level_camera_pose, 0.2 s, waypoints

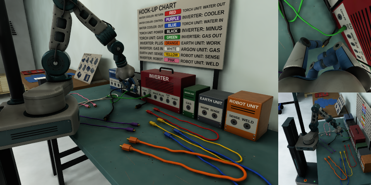R -51 271 997, 26 92 31, 77 0 -64, 25, tips 0 -22 157, -13 0 126, 0 22 157, 24 0 96. Base. Camera 391, -1 28 96, 100 2 0
R487568499526592531577500436025t500500500i500500500m500500500r500500500 B500500500

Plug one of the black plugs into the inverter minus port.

R489571493524592530577500437025t500500499i499500498r500500502
